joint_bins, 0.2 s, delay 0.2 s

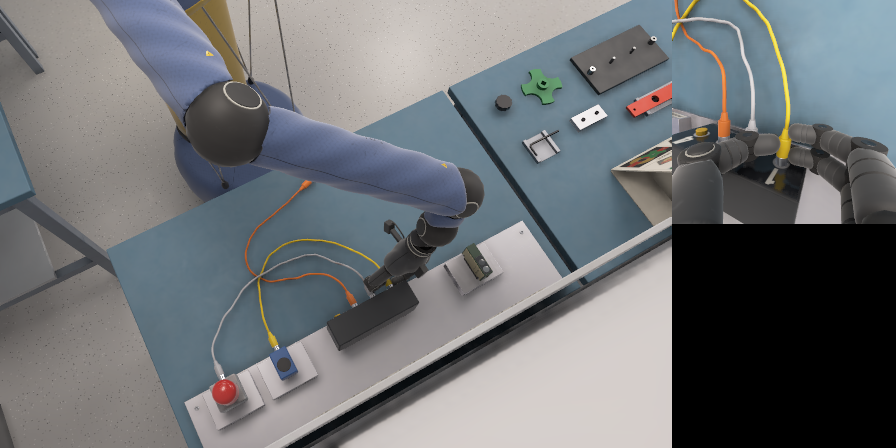R joints 96 16 -128 69 -77 12 67, 885 -247 45, -11 -32 -94, 25 91 -34, 8, tips 0 -16 158, 15 14 159, -15 15 160. Torso joints 803. Camera 1003 -560 1274, -22 26 -94, 74 67 1

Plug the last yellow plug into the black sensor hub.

128 128 128 128 128 128 128 48 128 129 128 128 128 128 128 128 128 128
